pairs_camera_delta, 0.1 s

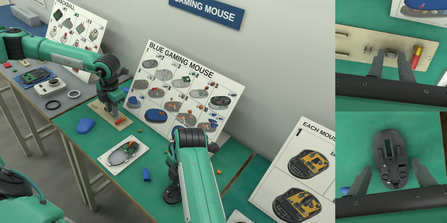R 39 229 726, -7 74 67, 60 57 -56, 75. L -221 -1 947, -7 74 67, 75 49 -45, 26. Camera 1478, 7 -74 -67

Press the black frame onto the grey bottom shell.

R: position x=+0 y=+7 z=+6 rotation rx=+0.1 ry=+0.0 rz=-0.1 | L: position x=+0 y=+0 z=+0 rotation rx=+0.1 ry=+0.0 rz=+0.0
